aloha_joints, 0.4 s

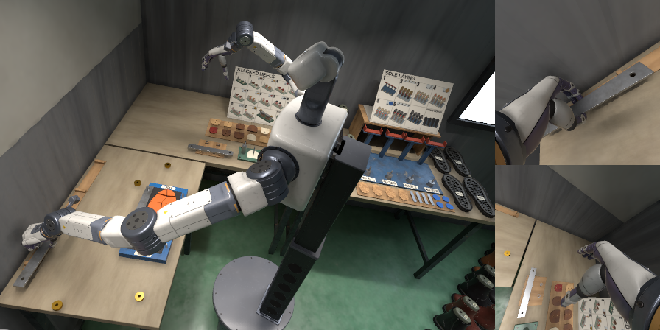R joints 72 62 -43 112 -112 94 -141, 538 -317 432, 0 0 -100, 100 0 0, 96, tips 15 -12 123, 21 106 124, 4 106 125, -13 107 122, -28 104 102. L joints 59 43 -79 41 61 -30 34, 699 505 43, 4 2 -100, -94 -35 -5, 27, tips 15 -25 124, 24 -67 125, 6 -67 125, -10 -42 56, -22 -42 51. Torso joints 816. Camera -39 786 1066, 22 -70 -68, -89 -43 16
[1.031, 0.751, -1.381, 0.709, 1.057, -0.520, 0.586, 0.28, 0.015, -0.025, 0.124, 0.024, -0.067, 0.125, 0.006, -0.067, 0.125, -0.010, -0.042, 0.056, -0.022, -0.042, 0.051, 1.261, 1.088, -0.754, 1.960, -1.960, 1.645, -2.457, 1.00, 0.015, -0.012, 0.123, 0.021, 0.106, 0.124, 0.004, 0.106, 0.125, -0.013, 0.107, 0.122, -0.028, 0.104, 0.102, 0.816]

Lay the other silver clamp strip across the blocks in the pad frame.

[1.035, 0.766, -1.381, 0.737, 1.045, -0.532, 0.602, 0.13, 0.016, -0.041, 0.120, 0.023, -0.061, 0.123, 0.006, -0.059, 0.122, -0.010, -0.042, 0.056, -0.022, -0.041, 0.051, 1.260, 1.090, -0.754, 1.962, -1.960, 1.645, -2.457, 1.00, 0.015, -0.012, 0.123, 0.021, 0.106, 0.124, 0.004, 0.106, 0.125, -0.013, 0.107, 0.122, -0.028, 0.104, 0.102, 0.816]
